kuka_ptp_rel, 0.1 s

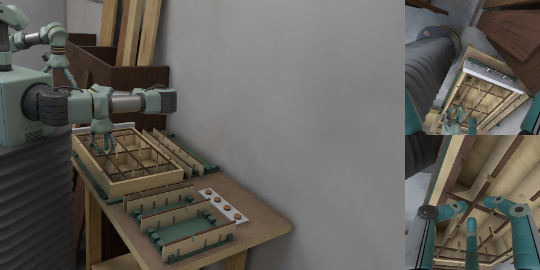R joints 91 36 -99 141 -137 110 -81, 336 -154 85, 10 -8 -99, 87 -48 13, 32, tips 0 -18 144, 26 14 147, -22 11 147. L joints 100 43 -76 110 -127 136 45, 444 210 265, 0 -1 -100, 89 45 0, 142, tips 0 109 127, 95 -55 129, -95 -55 129. Torso joints 396. Base. Camera -691 -1046 715, 85 38 -37, 44 -89 11

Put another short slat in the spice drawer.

R: GRIP(31.1)
